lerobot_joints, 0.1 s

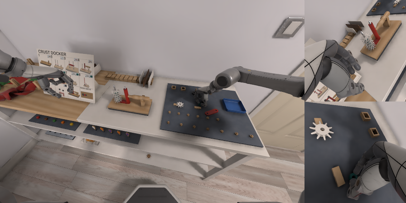R joints 66 73 -75 92 -93 52 -172, 612 -308 18, -21 -10 -97, 87 43 -23, 4, tips 17 37 122, 19 65 123, 7 48 69, -11 46 60. L joints 117 107 -126 107 -55 43 144, 511 406 204, 0 0 -100, -78 62 0, 30, tips 15 -28 135, 26 -74 136, 7 -74 135, -11 -44 71. Torso joints 633. Base. Head 0 46. Camera 135 1 533, 70 0 -72, 0 -100 0
{"right_j1.pos": 65.6, "right_j2.pos": 72.6, "right_j3.pos": -75.4, "right_j4.pos": 91.6, "right_j5.pos": -92.5, "right_j6.pos": 51.6, "right_j7.pos": -172.3, "right_grip.pos": 3, "right_thumb_x.pos": 17.4, "right_thumb_y.pos": 36.9, "right_thumb_z.pos": 122.4, "right_index_x.pos": 18.9, "right_index_y.pos": 65.3, "right_index_z.pos": 123.3, "right_middle_x.pos": 7.0, "right_middle_y.pos": 48.0, "right_middle_z.pos": 68.7, "right_ring_x.pos": -10.8, "right_ring_y.pos": 45.6, "right_ring_z.pos": 60.4, "left_j1.pos": 116.6, "left_j2.pos": 106.9, "left_j3.pos": -126.3, "left_j4.pos": 107.4, "left_j5.pos": -54.8, "left_j6.pos": 43.1, "left_j7.pos": 144.5, "left_grip.pos": 29, "left_thumb_x.pos": 14.7, "left_thumb_y.pos": -27.6, "left_thumb_z.pos": 134.7, "left_index_x.pos": 25.5, "left_index_y.pos": -73.7, "left_index_z.pos": 135.9, "left_middle_x.pos": 6.7, "left_middle_y.pos": -73.5, "left_middle_z.pos": 135.4, "left_ring_x.pos": -10.9, "left_ring_y.pos": -43.7, "left_ring_z.pos": 71.0, "t1.pos": 632.7, "forward.pos": 0.0, "left.pos": 0.0, "turn_left.pos": 0.0, "pan.pos": 0.1, "tilt.pos": 45.7}

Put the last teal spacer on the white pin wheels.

{"right_j1.pos": 65.7, "right_j2.pos": 72.5, "right_j3.pos": -75.4, "right_j4.pos": 91.4, "right_j5.pos": -92.4, "right_j6.pos": 51.8, "right_j7.pos": -172.3, "right_grip.pos": 0, "right_thumb_x.pos": 17.8, "right_thumb_y.pos": 42.1, "right_thumb_z.pos": 120.5, "right_index_x.pos": 19.5, "right_index_y.pos": 60.8, "right_index_z.pos": 121.8, "right_middle_x.pos": 7.0, "right_middle_y.pos": 48.0, "right_middle_z.pos": 68.6, "right_ring_x.pos": -10.7, "right_ring_y.pos": 44.9, "right_ring_z.pos": 61.1, "left_j1.pos": 116.6, "left_j2.pos": 106.9, "left_j3.pos": -126.3, "left_j4.pos": 107.4, "left_j5.pos": -54.8, "left_j6.pos": 43.1, "left_j7.pos": 144.5, "left_grip.pos": 29, "left_thumb_x.pos": 14.9, "left_thumb_y.pos": -27.6, "left_thumb_z.pos": 134.7, "left_index_x.pos": 25.5, "left_index_y.pos": -73.7, "left_index_z.pos": 135.8, "left_middle_x.pos": 6.6, "left_middle_y.pos": -73.6, "left_middle_z.pos": 135.3, "left_ring_x.pos": -10.9, "left_ring_y.pos": -43.8, "left_ring_z.pos": 71.0, "t1.pos": 632.7, "forward.pos": 0.1, "left.pos": 0.2, "turn_left.pos": 0.0, "pan.pos": 0.2, "tilt.pos": 45.6}
